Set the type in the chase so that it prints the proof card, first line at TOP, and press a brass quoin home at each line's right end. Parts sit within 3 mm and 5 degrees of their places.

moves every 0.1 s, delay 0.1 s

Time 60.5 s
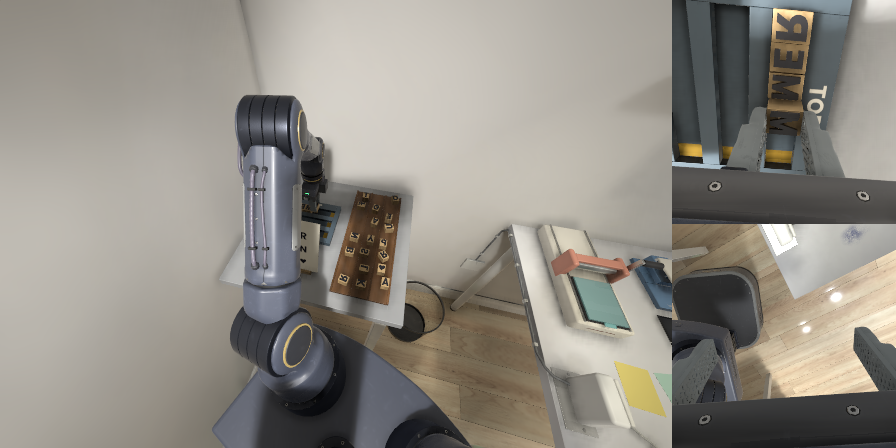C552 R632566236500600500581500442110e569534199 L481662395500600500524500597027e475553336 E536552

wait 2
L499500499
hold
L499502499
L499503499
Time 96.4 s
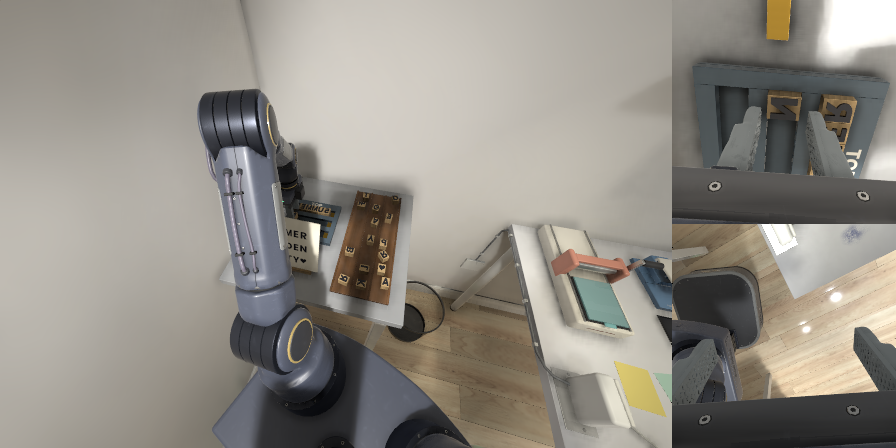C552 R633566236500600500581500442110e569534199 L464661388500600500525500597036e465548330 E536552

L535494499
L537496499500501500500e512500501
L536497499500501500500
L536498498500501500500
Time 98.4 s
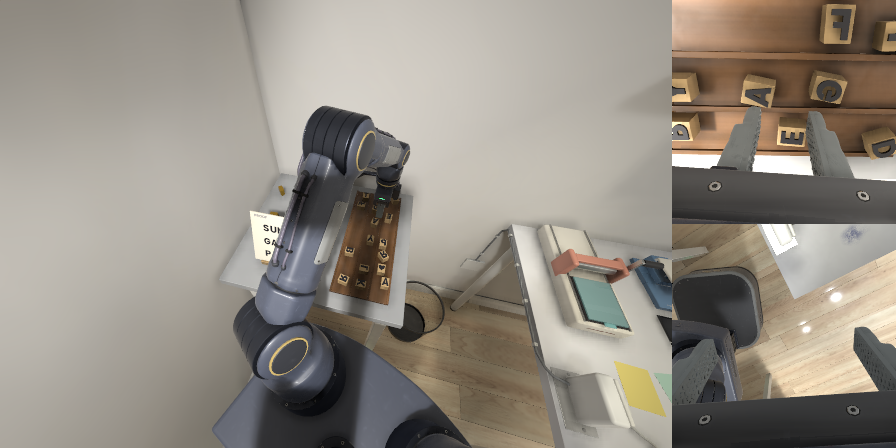C552 R632566235500600500581500442110e568534199 L540659386500600500532500595036e504558332 E536552

L513515499
L504515499
L499512500
L499507500
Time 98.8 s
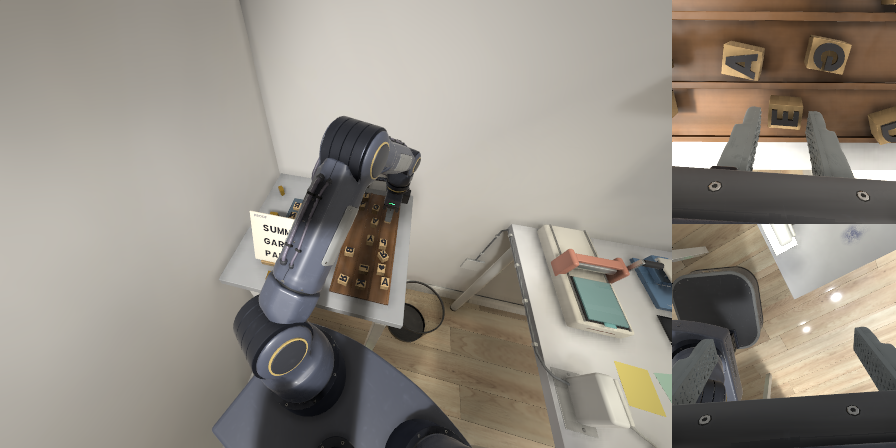C552 R632566236500600500581500442110e568534199 L545664386500600500532500595036e507561334 E536552

L499503500
hold
L499500499
hold
hold
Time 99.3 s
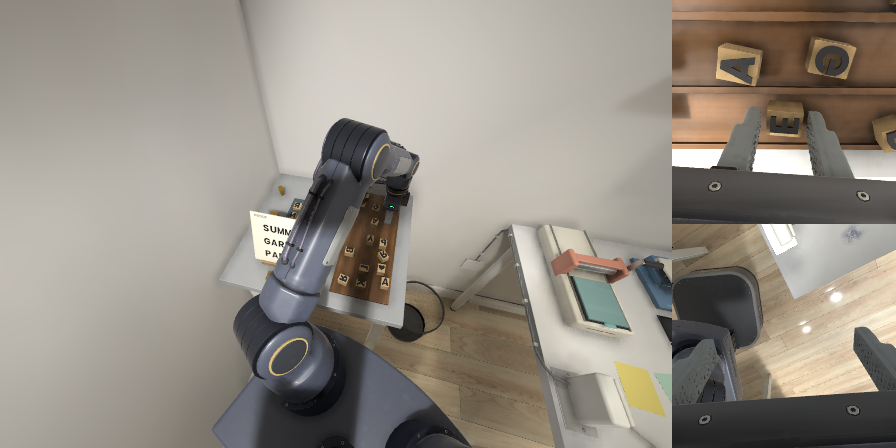C552 R632566236500600500581500442110e568534199 L545666386500600500532500595036e507562334 E536552

hold
hold
L499499500
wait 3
L499499499500500500487
hold
hold
L499500500
hold
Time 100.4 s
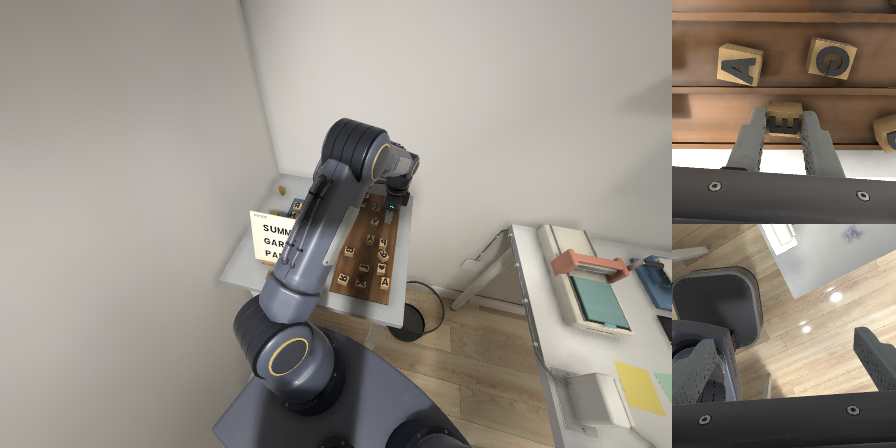C552 R632566236500600500581500442110e568534199 L545666386500600500532500595027e507562334 E536552

hold
L499500500500500500495
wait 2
L500496500
L500491500
L499482499
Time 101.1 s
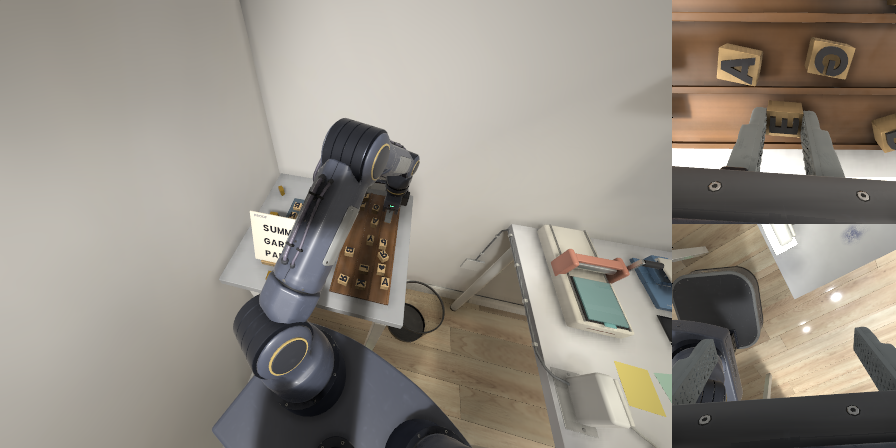C552 R632566236500600500581500442110e568534199 L545666386500600500532500595027e507562334 E536552

L495475499
L484478500
L471486500500499500500
L463492500
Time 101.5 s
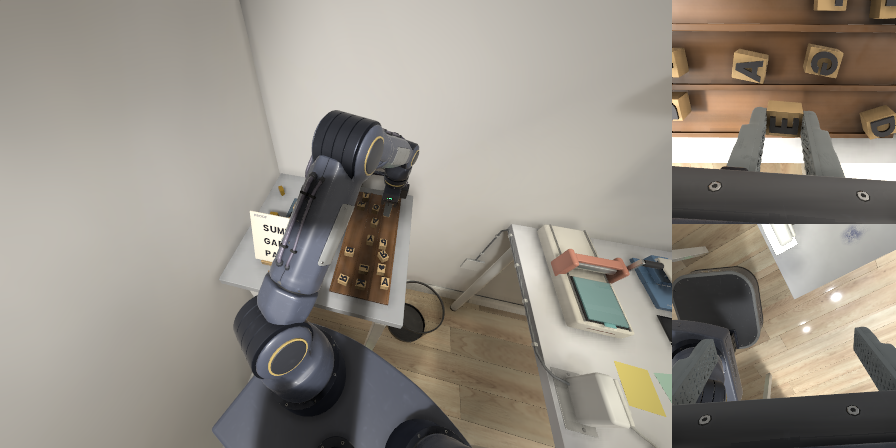C552 R632566236500600500581500442110e568534199 L541657386500600500532500595027e504558332 E536552

L462494500499499500500
L462495500499499500500e475490500
L461496500500498500500
L461497499
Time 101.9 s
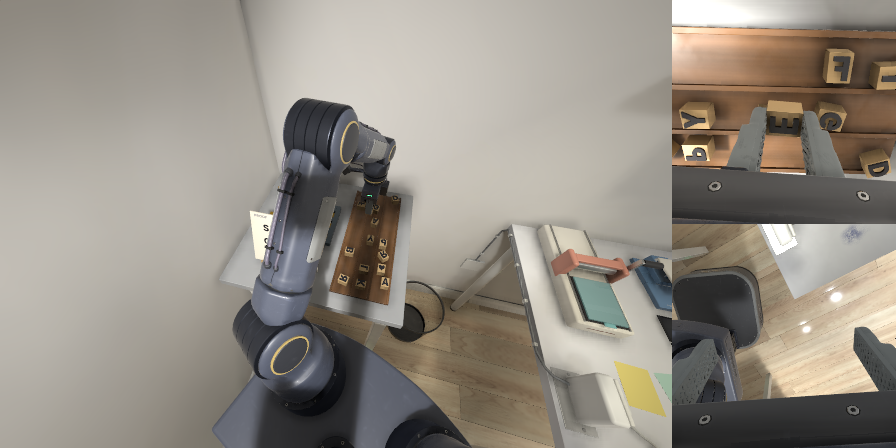C552 R632566236500600500581500442110e568534199 L525655387500600500530500595027e494552331 E536552

L463498499
L464498499500499501500
L464499500
L463500500500499500500
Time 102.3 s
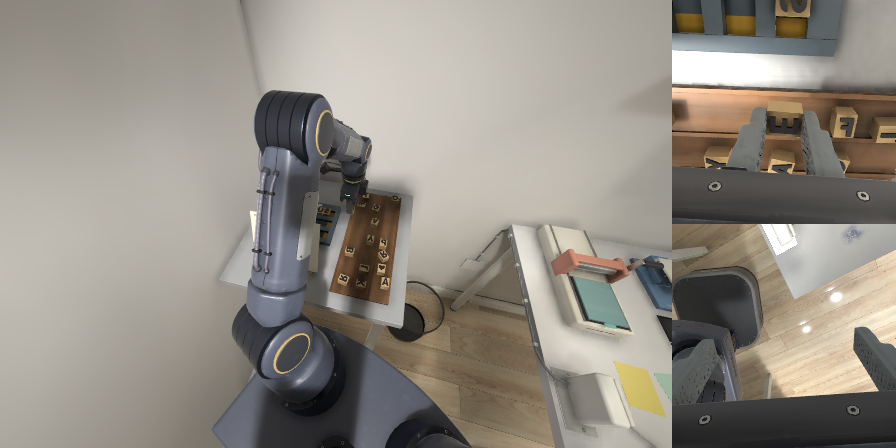C552 R632566236500600500581500442110e568534199 L510654386500600500528500596027e485549330 E536552

L462501500500498500500
L462501500
L462501500500499500500
L462501500500499500500
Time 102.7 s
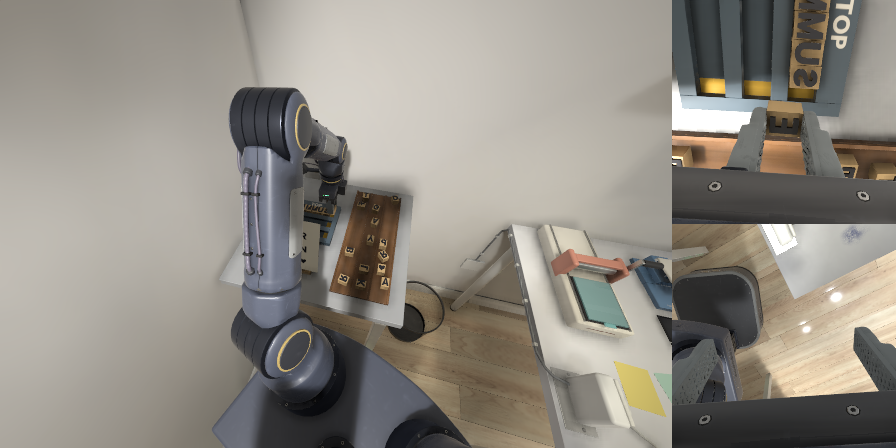C552 R632566236500600500581500442110e568534199 L492655387500600500527500596027e476547328 E536552

L462501500
L462501499500499500500
L461502500
L464503500500499500500
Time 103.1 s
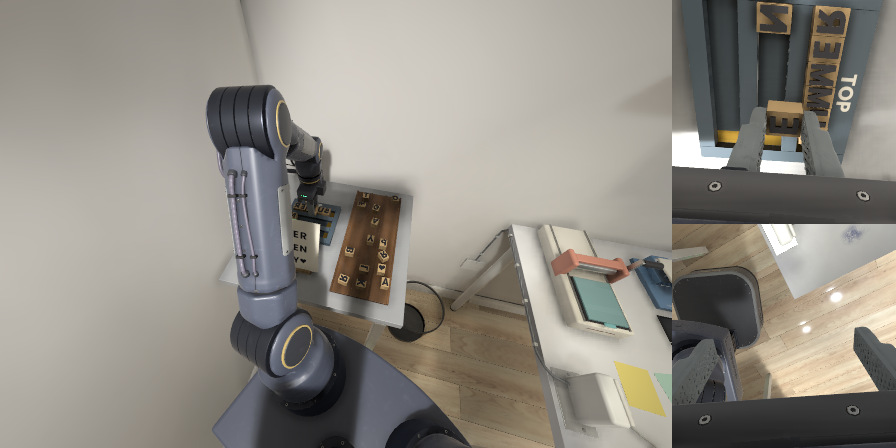C552 R632566236500600500581500442110e569534199 L478656387500600500525500597027e471546328 E536552

L470505499
L481510498500499500500
L492515498
L499513499
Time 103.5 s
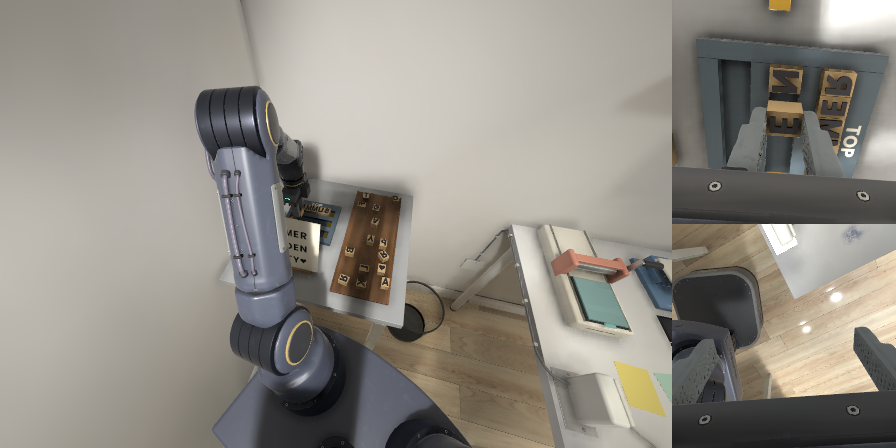C552 R633566236500600500581500442110e569534199 L468659387500600500524500597027e466547329 E536552

L500508499
hold
L500500499
hold
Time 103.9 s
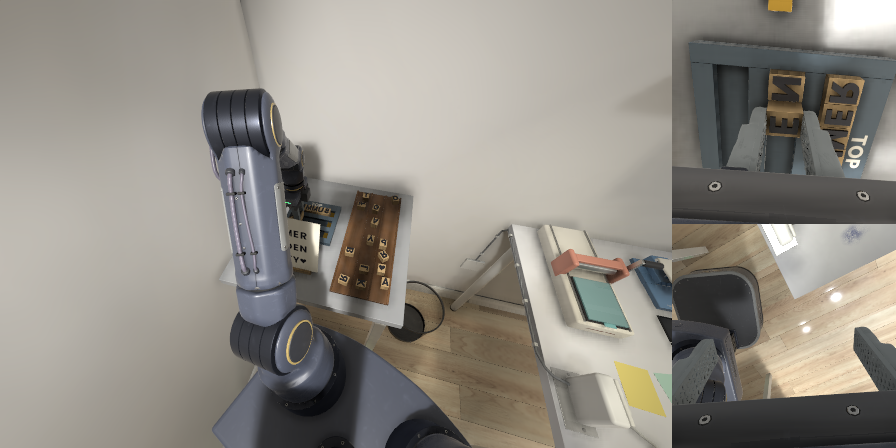C552 R632566236500600500581500442110e569534199 L468663386500600500524500597027e467549331 E536552

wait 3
L500500500
L500502500
L499503499
L499504499
L500505499
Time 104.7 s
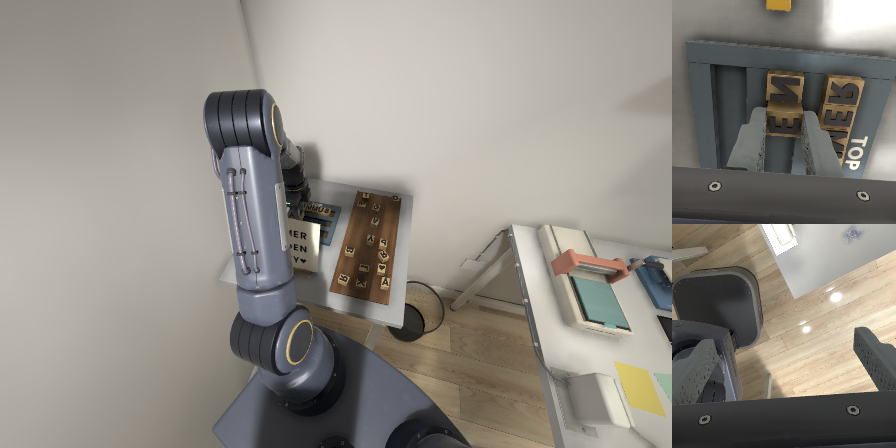C552 R633566236500600500581500442110e569534199 L468664387500600500524500597027e467549332 E536552

L499505500
L498505500
L497503501
L496500501
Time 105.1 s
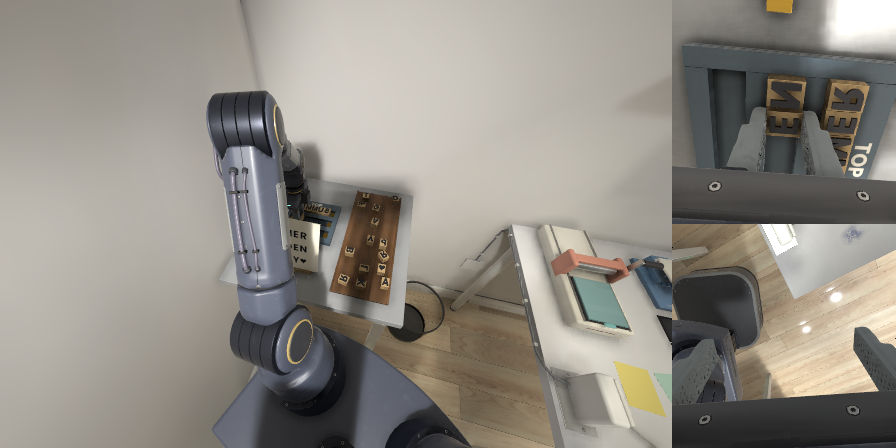C552 R632566236500600500581500442110e569534199 L467666387500600500524500597027e467550333 E536552

hold
hold
L498499500501500500515
L498499500501500500509
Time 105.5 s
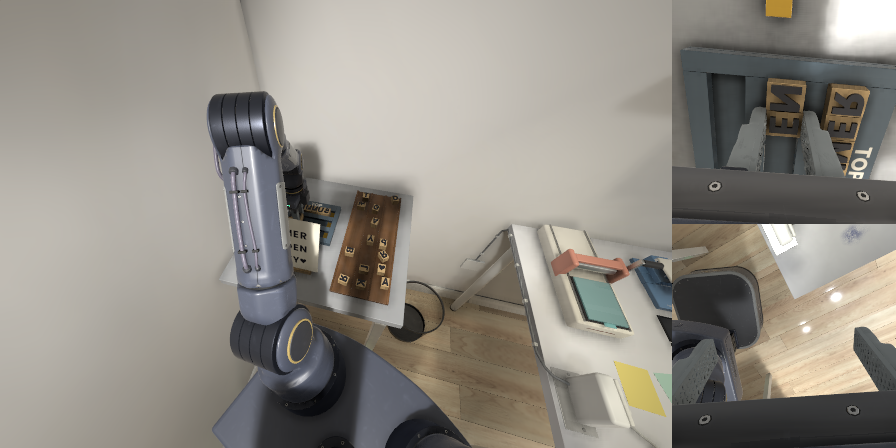C552 R633566236500600500581500442110e569534199 L467666387501600499524501597027e467551333 E536552

hold
hold
hold
hold
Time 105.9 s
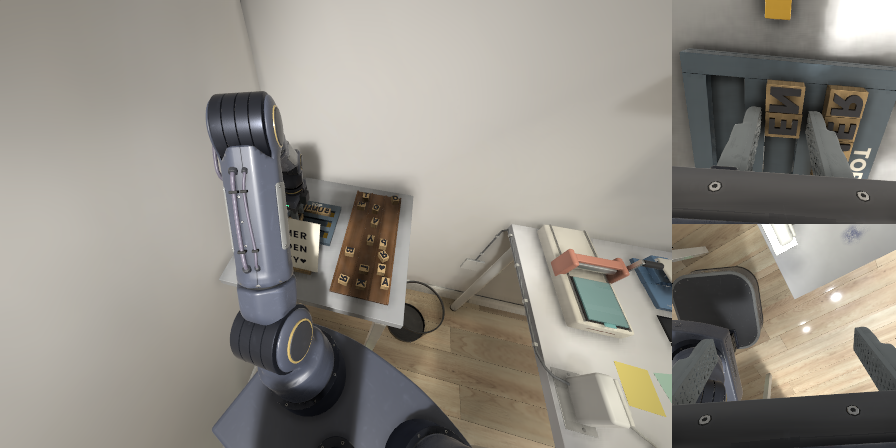C552 R632566236500600500581500442110e569534199 L466666387501600500524500597036e467550333 E536552

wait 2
L500496500
L501491500
L503485500500503500500
L506482501500506500500
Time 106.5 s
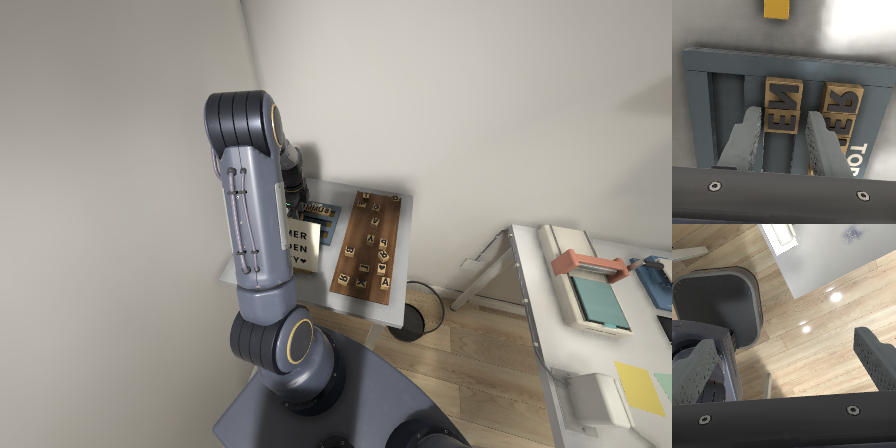C552 R633566236500600500581500442110e569534199 L467664387500600500524500597036e467550332 E536552

L513485502500511500500
L518491503500517500500
L520495503500519500500
L521496504500519500500
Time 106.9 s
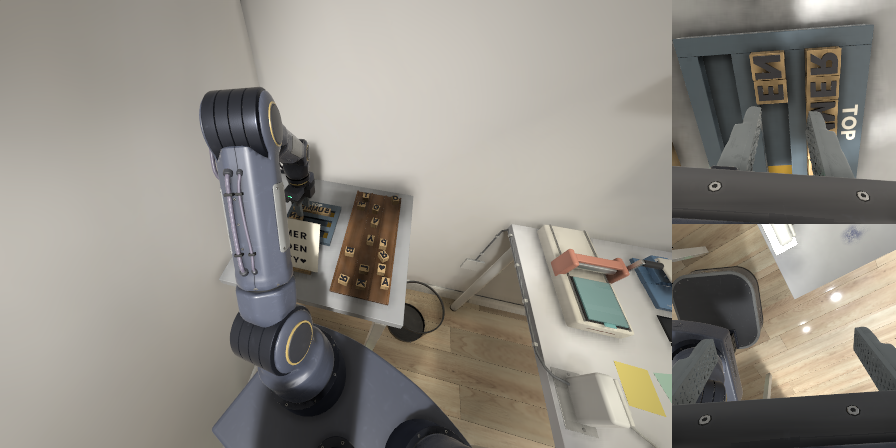C552 R633566236500600500581500442110e569534199 L473659389500600500543500590036e467548330 E536552

L520496503500519500500
L520497503500520500500
L519498503500519500500
L520499504500519500500
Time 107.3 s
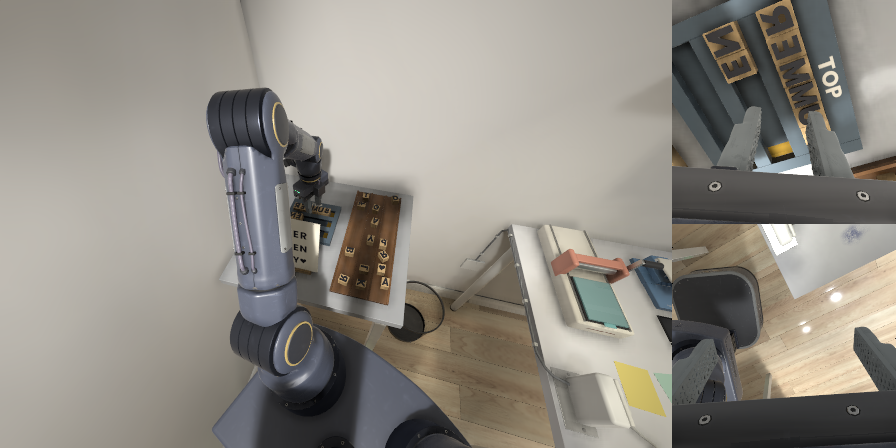C552 R632566236500600500581500442110e569534199 L481657390500600500566500575036e469549331 E536552

L521499505500520500500
L520498505500519500500
L520498505500519500500
L521499505500519500500
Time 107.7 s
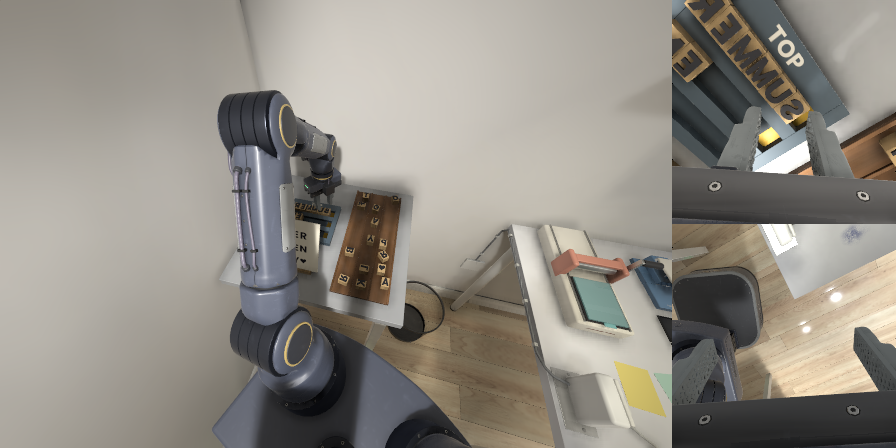C552 R632566236500600500581500442110e569534199 L490657392500600499584501554036e471550333 E536552

L521499505500519500500
L520499504500519499500
L520499504501519499500
L520499505501519500500
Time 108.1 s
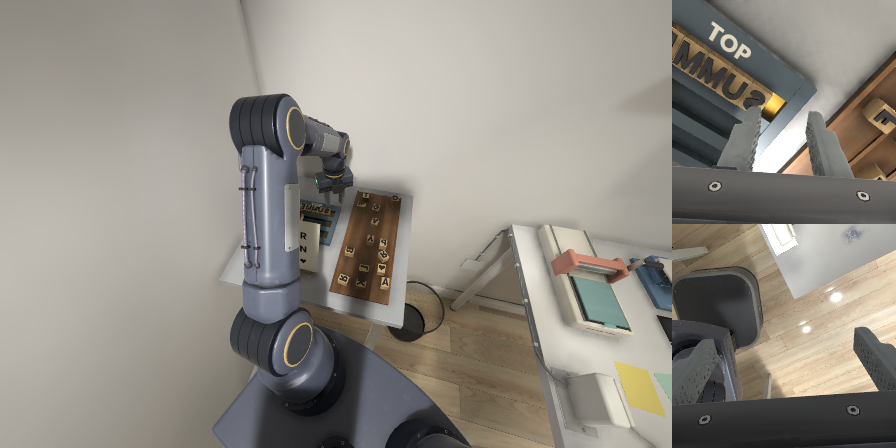C552 R632566236500600500581500442110e568534199 L499657395500600499596500528036e474553336 E536552

L520499505500519500500
L520498505500520500500
L520499504500520500500
L520499504500519500500
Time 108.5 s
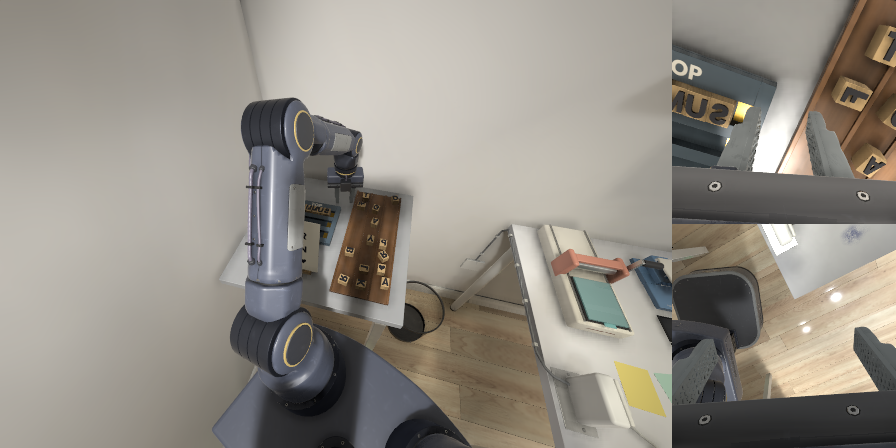C552 R632566236500600500581500442110e568534199 L507657397500600500600500500036e477555338 E536552

L520500503500519500500
L520500503500519500500
L520500504500519500500
L520500505500519499500
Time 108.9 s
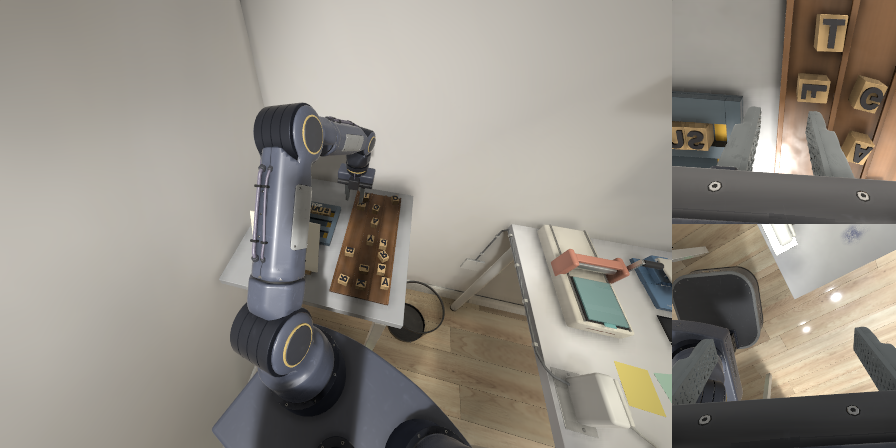C552 R632566236500600500581500442110e568534199 L516657399499600499596500471036e480558341 E536552

L519500504500519499500
L519500504500519500500
L519500504501519500500
L520500504501519500500
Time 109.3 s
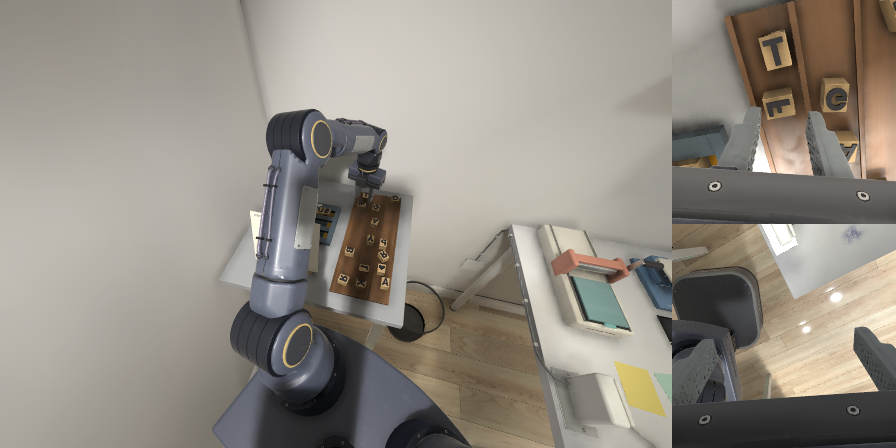C552 R632566236500600500581500442110e568534199 L525657401500600499584500446036e484562344 E536552

L520500504500519500500
L521500504500519500500
L520500505500519500500
L521500505500519499500
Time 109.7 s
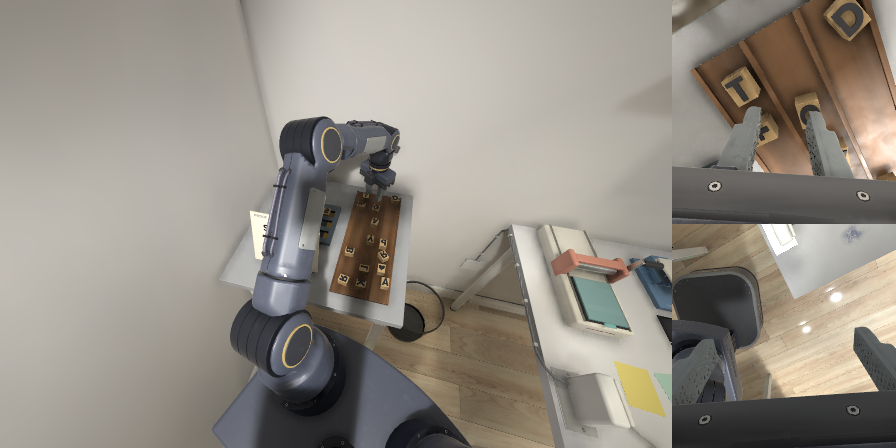C552 R632566236500600500581500442110e568534199 L534657403499600500563500423036e489568347 E536552

L520500506500520499500
L519500505500519500500
L519501505501519500500
L520501504501519500500
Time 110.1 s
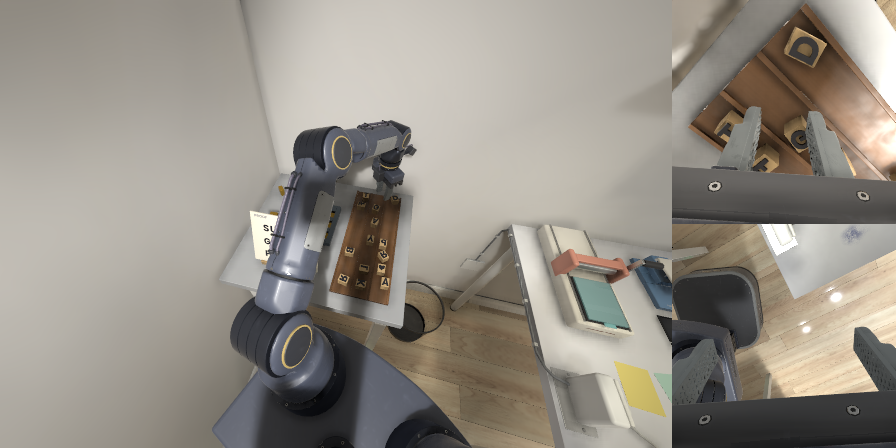C552 R632566235500600500581500442110e568534199 L542658406500600499542500409036e493573349 E536552

L520502504500519500500
L521503505500519500500
L519506504500517500500
L514509503500514500500
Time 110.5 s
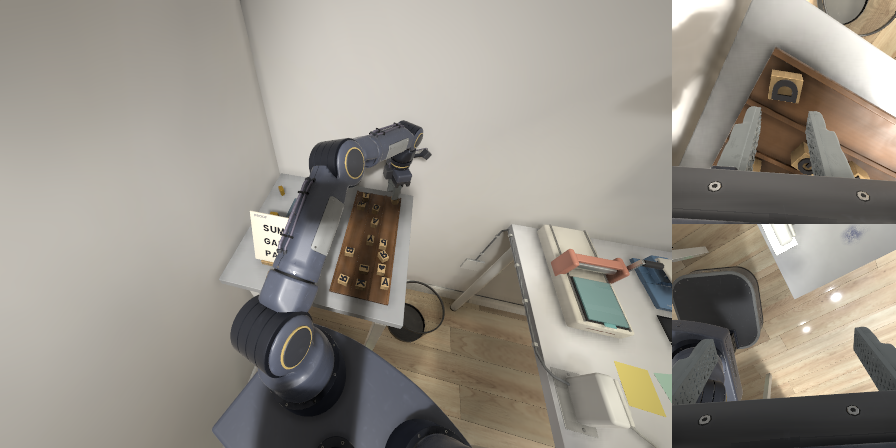C552 R632566235500600500581500442110e568534199 L551659408499600500516500401036e500580351 E536552

L508513501500508499500
L502515500
L499513500
L499508500501500500500
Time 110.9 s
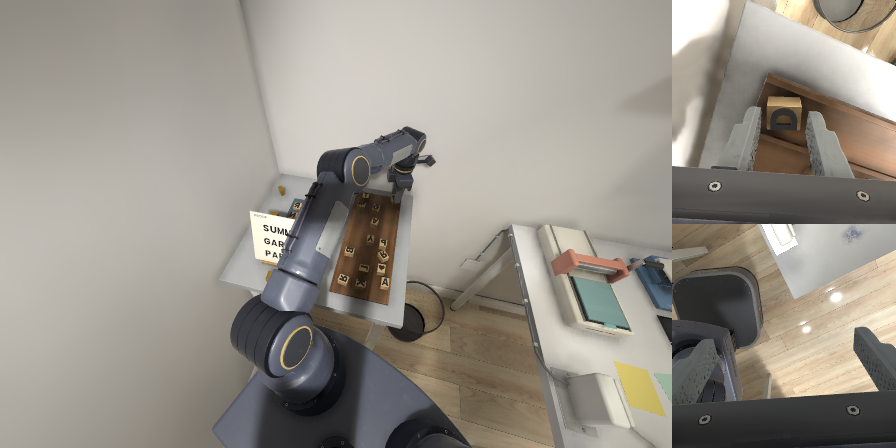C552 R632566235500600500581500442110e568534199 L554665408500600499506499400036e503586352 E536552

hold
L499501499
hold
hold
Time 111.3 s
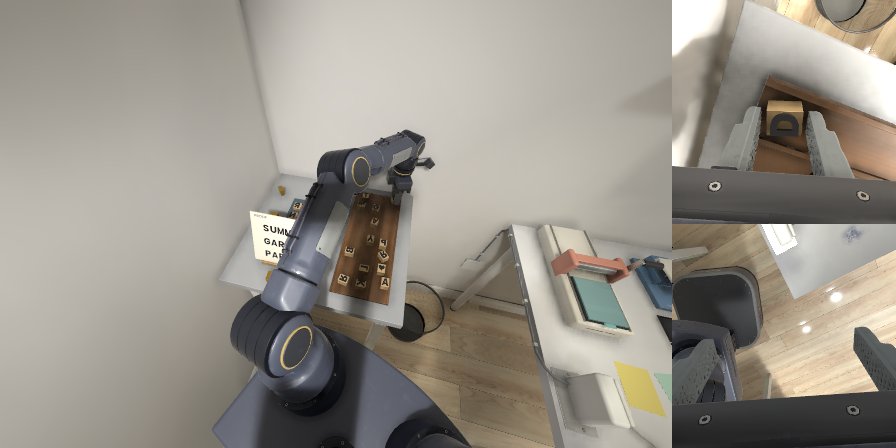C552 R632566235500600500581500442110e568534199 L554667408500600500506500400036e503587352 E536552

L500499499500500500487
hold
hold
L499499500
hold
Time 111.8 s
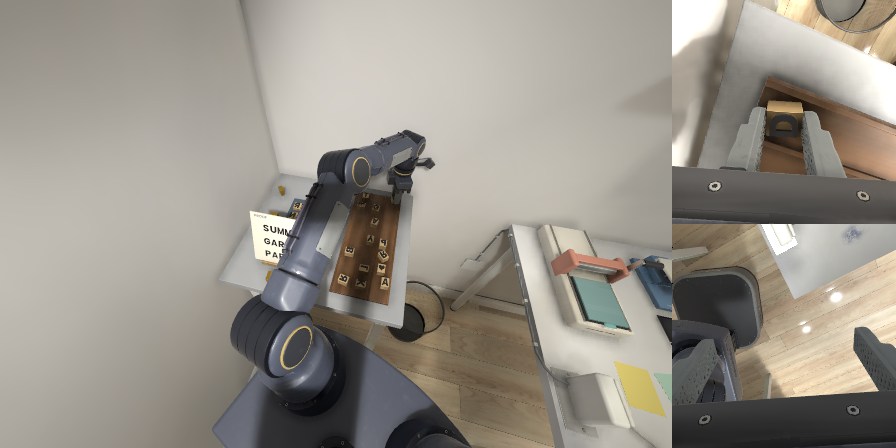C552 R632566235500600500581500442110e568534199 L554666408500600500506500400027e503587352 E536552

hold
L499499499500500500495
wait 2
L499496499
L499491500
L498482500500499500500
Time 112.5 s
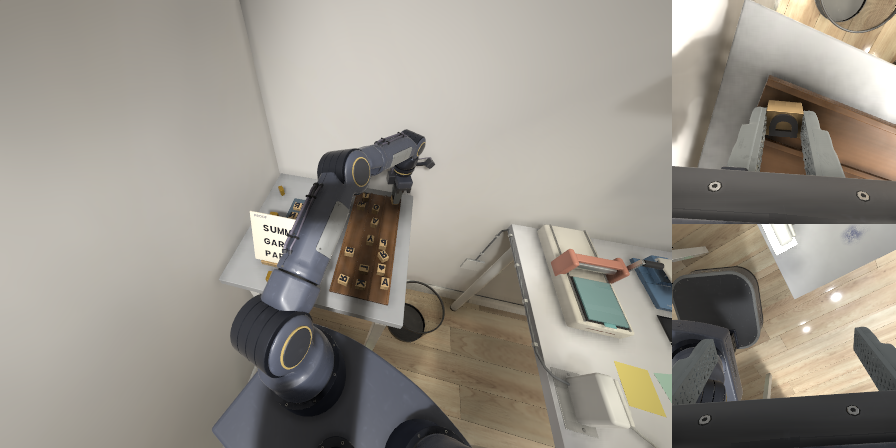C552 R632566235500600500581500442110e568534199 L554666409500600500506500400027e503587352 E536552

L497476500500498500500
L490479498500492500500
L483487495500485500500e484484499
L480493494500481500500
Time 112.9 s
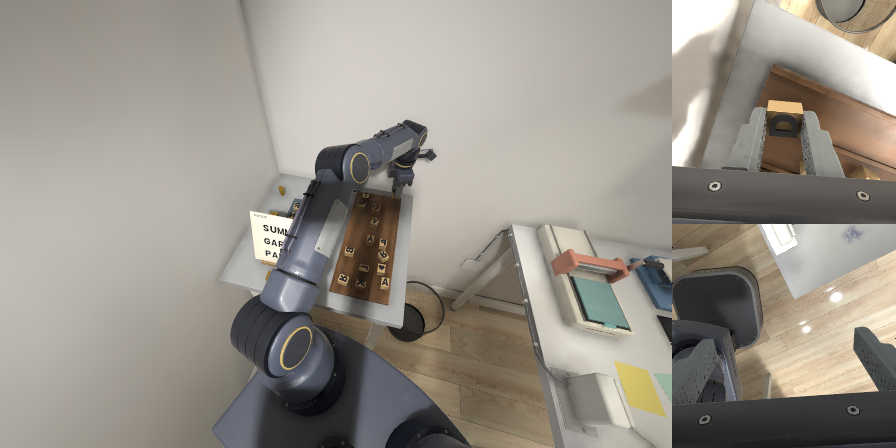C552 R632566235500600500581500442110e568534199 L552658408500600500511500401027e502582351 E536552

L480495493500480500500
L480496493500481500500
L480497493500480500500
L480497493500480500500
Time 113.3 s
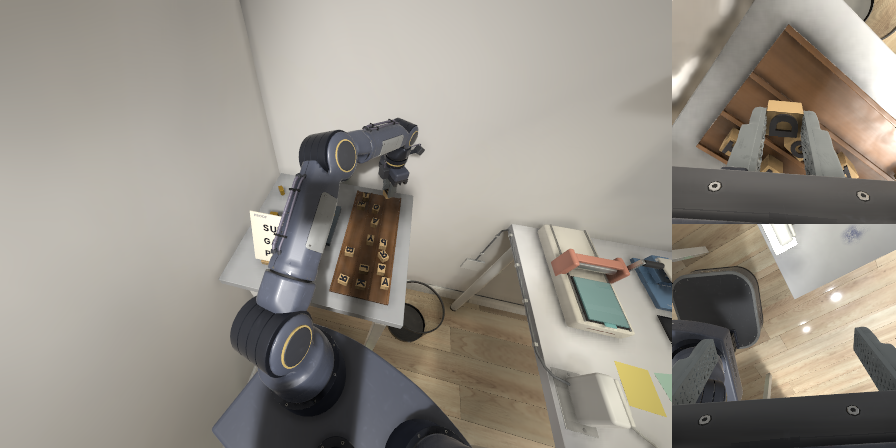C552 R632566235500600500581500442110e568534199 L543656406500600500541501409027e493573349 E536552

L480497493499481500500
L480498493499481500500
L480499494500481500500
L481498494500481500500
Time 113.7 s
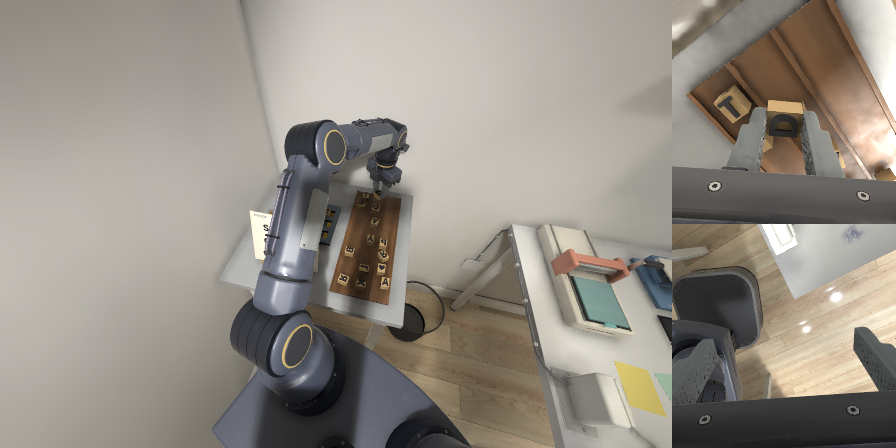C552 R632566236500600500581500442110e568534199 L536655403499600499562500422027e489569347 E536552

L480497495500481500500
L480498494500481500500
L480498493500481500500
L480499493500480500500
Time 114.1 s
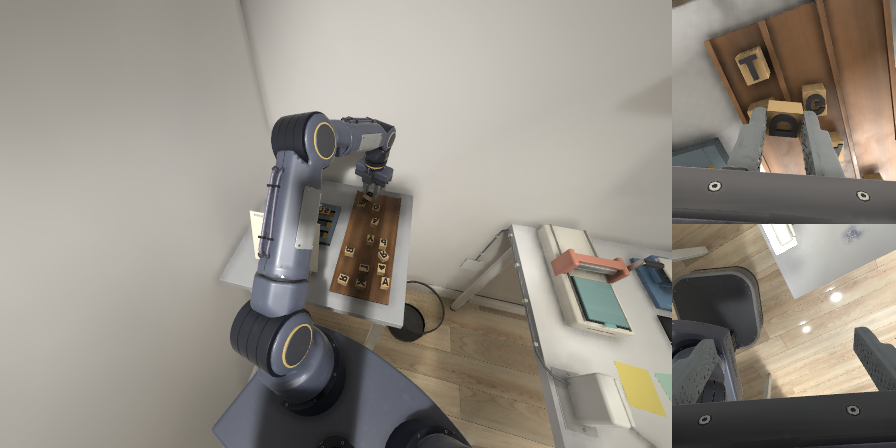C552 R632566236500600500581500442110e568534199 L528655401500600500582500442027e485563344 E536552

L480499494500480500500
L480499494500481500500
L480499494500481500500
L480500494500481500500
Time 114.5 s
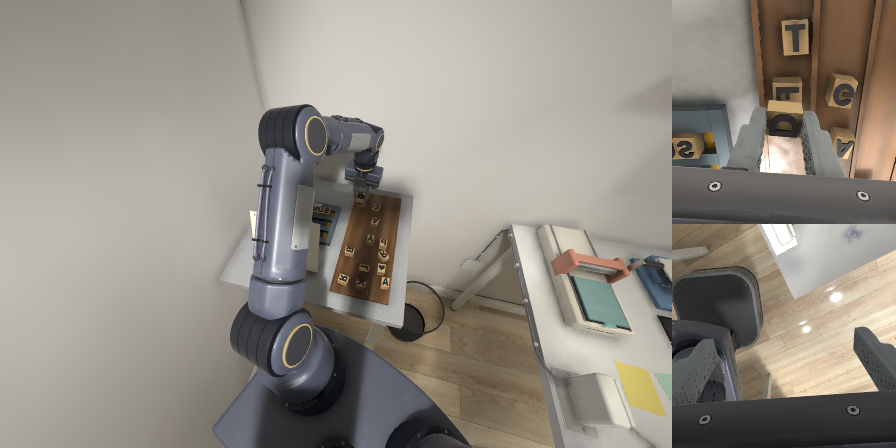C552 R632566236500600500581500442110e568534199 L520655399500600500595500468027e481559341 E536552

L480500494500481500500
L479500493500480500500
L480499494500480500500
L481499495500481500500
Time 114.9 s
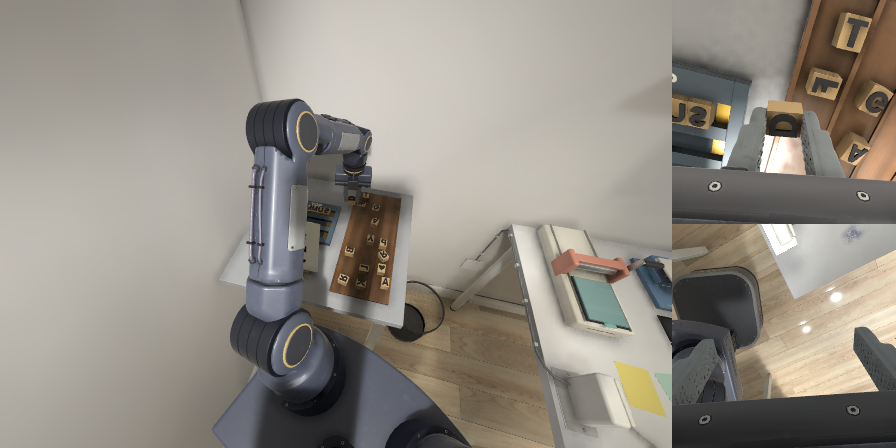C552 R632566236500600500581500442110e568534199 L511655396500600500600500496027e478555338 E536552

L481498495500481500500
L481499494500481500500
L480499493500481500500
L480500493500481500500
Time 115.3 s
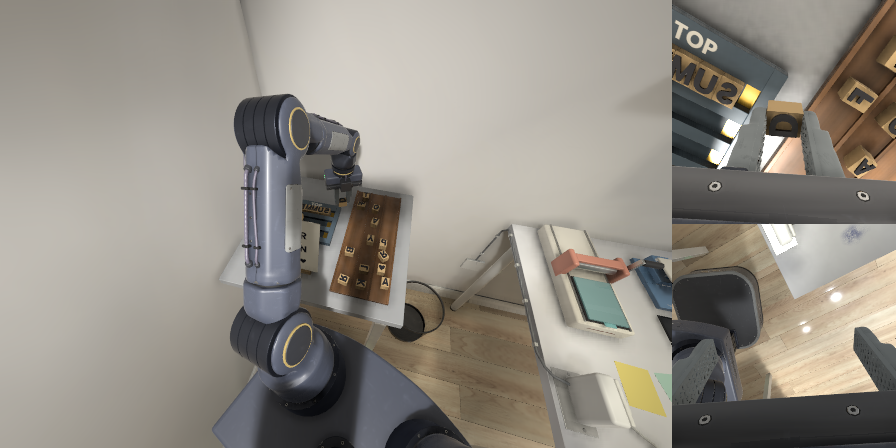C552 R632566236500600500581500442110e569534199 L504655394500600500597500524027e475552335 E536552

L480500494500481500500
L480500494500481500500
L480500493500481500500
L481500494500480500500
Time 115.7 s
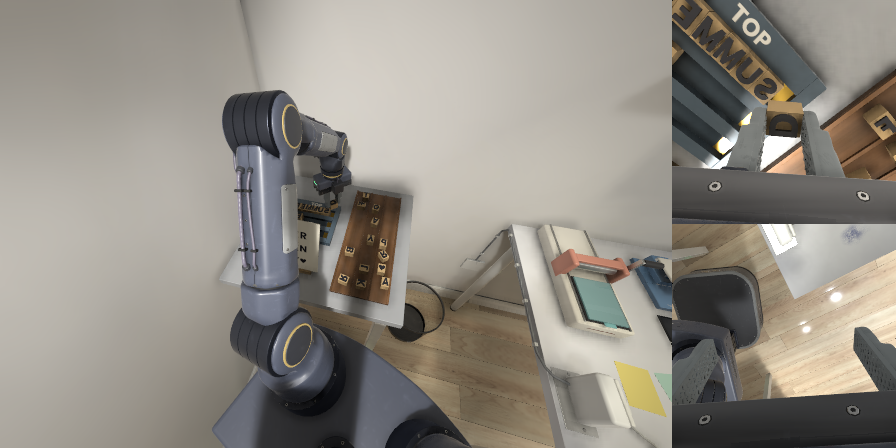C552 R632566236500600500581500442110e569534199 L495655392500600500587500550027e473550333 E536552

L481500494500480501500
L481500494500481501500
L481500493500481500500
L480501494500481500500
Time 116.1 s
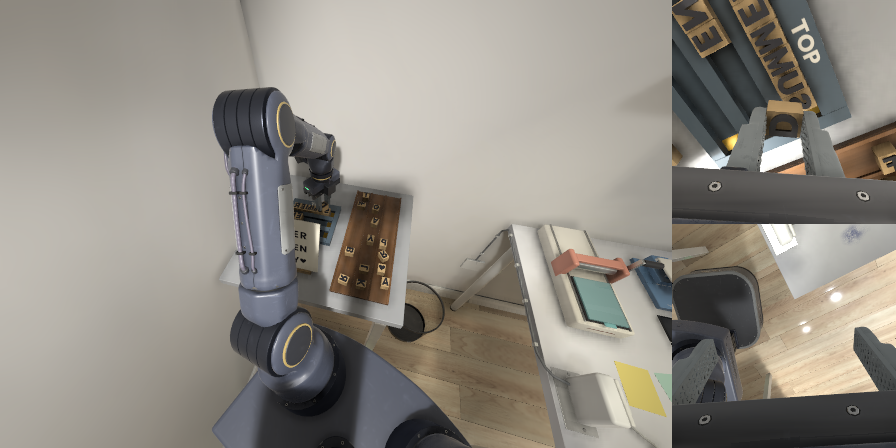C552 R632566236500600500581500442110e569534199 L488655389500600500568500573027e471548330 E536552

L480501494500481500500
L480501494500481500500
L480502493500481500500
L482503494500482500500
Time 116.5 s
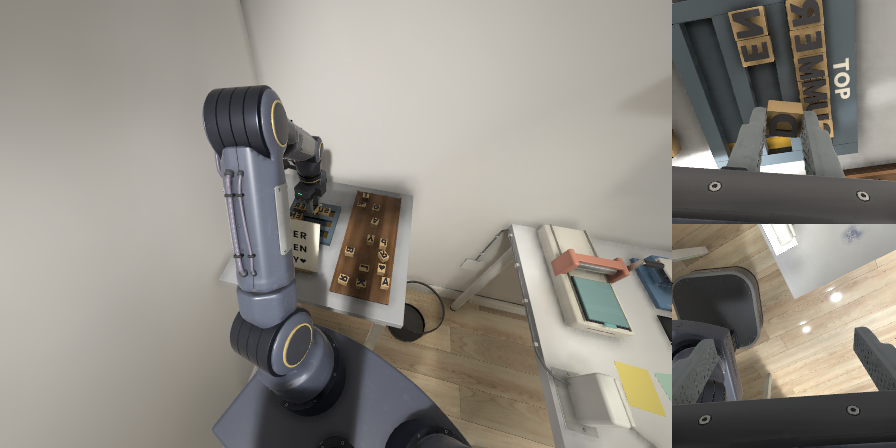C552 R632566236500600500581500442110e569534199 L479656387500600500546500589027e469547328 E536552

L485504495500484500500
L490509497500490500500
L495514498
L499512499
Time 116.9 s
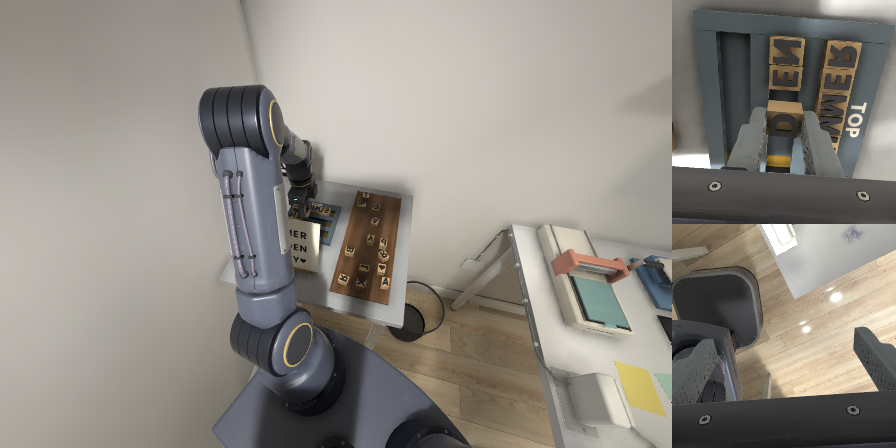C552 R633566236500600500581500442110e569534199 L473658385500600499525501597027e468546328 E536552

L500507499
hold
hold
hold
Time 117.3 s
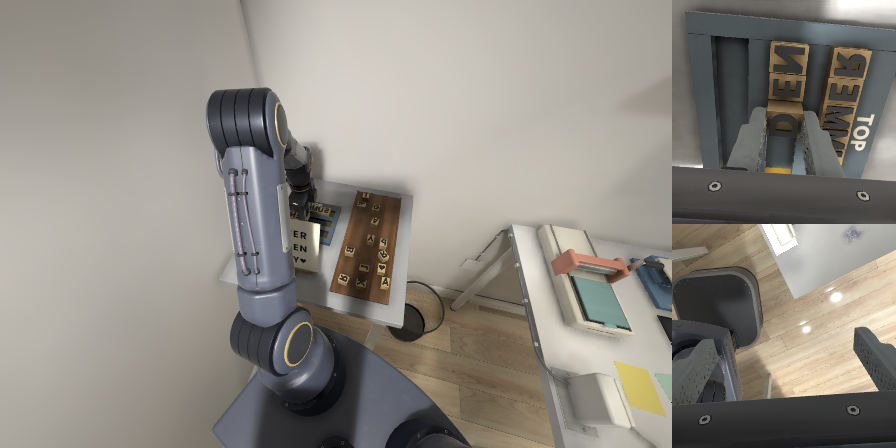C552 R632566236500600500581500442110e569534199 L473662385500600500524501597027e469548330 E536552

hold
L499500499500499500500
L499501499500498500500
L499502499
L500503499
L500504499
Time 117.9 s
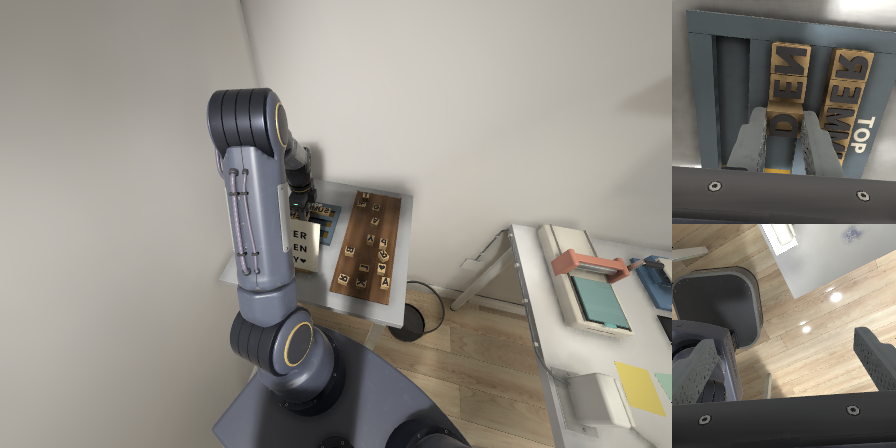C552 R633566236500600500581500442110e569534199 L473663385500600499523501597027e469548331 E536552

L500505499
L499506500
L498505500
L497503500
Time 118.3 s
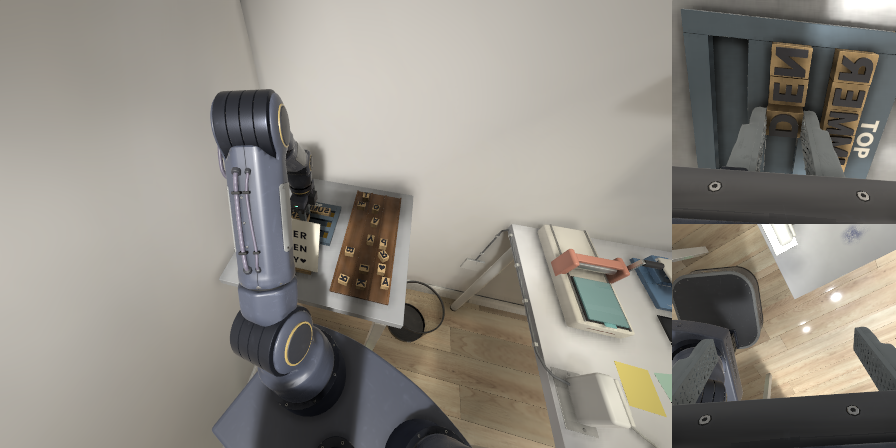C552 R633566236500600500581500442110e569534199 L473665385500600499523501597027e470549332 E536552

L497500500
hold
hold
hold
